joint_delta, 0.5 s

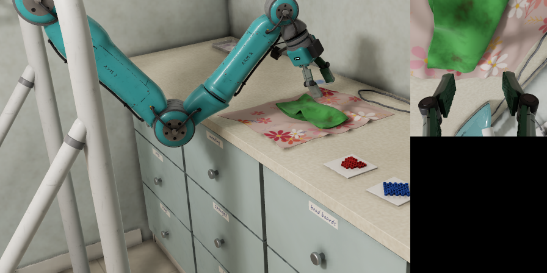R joints 22 32 107 -1 -112 47, 917 -252 100, 40 -17 -90, 87 39 31, 57. Camera 35 -1389 600, 39 83 -40, 89 -46 -9

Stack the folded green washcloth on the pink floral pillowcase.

R482495512475484389495
